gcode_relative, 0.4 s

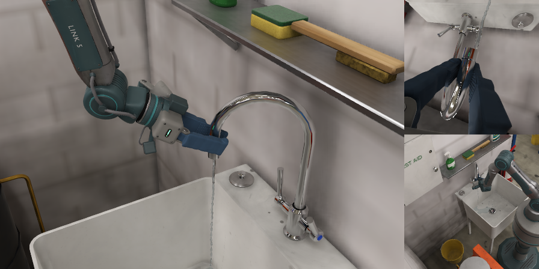R 658 64 1099, 81 -31 -49, 35 94 0, 21. Camera 281 -552 1576, 40 74 -54, 88 -48 0

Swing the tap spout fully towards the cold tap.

G91 G1 X-30.4 Y-67.4 Z0.4 A0.1 B0.1 C15.5 S9.0
